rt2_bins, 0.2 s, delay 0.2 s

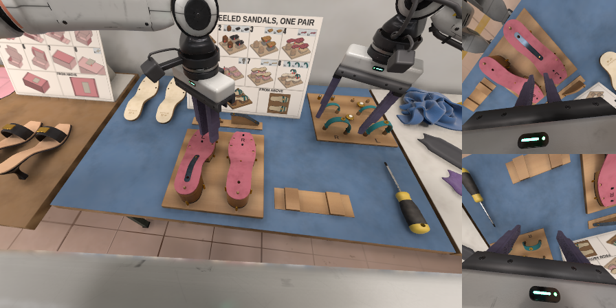R 501 -270 128, 0 0 -100, 50 87 0, 98. L 446 74 118, -2 1 -100, 65 76 -1, 26. Head 3 55. Camera 142 3 462, 57 3 -82, 5 -100 0

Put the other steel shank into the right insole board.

0 128 128 128 128 128 128 60 145 121 127 126 127 101 204 128 128
